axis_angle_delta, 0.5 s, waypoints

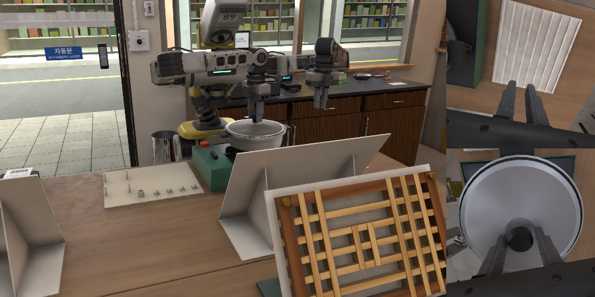R 329 52 202, 0 0 -100, 99 17 0, 43. L 341 306 226, 0 0 -100, 1 100 0, 16. Base. Camera 1477 -443 564, -89 29 -36, 31 95 -1

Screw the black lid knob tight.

right position: -0.1 0.1 0.0; rotation: 0.00 0.00 1.00 63.3
base: 0.0 0.0 0.0
